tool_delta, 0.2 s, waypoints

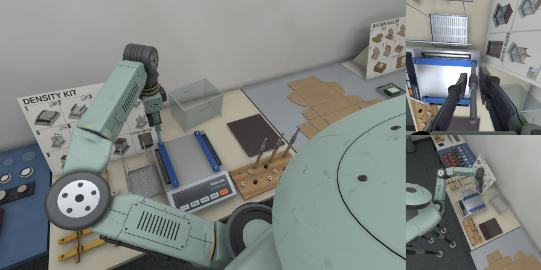R -154 532 502, 0 100 0, -44 0 90, 23. Base. Camera 1542, 1 76 65, 100 -1 0

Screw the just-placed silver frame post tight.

R500500500500500443500 B500500500
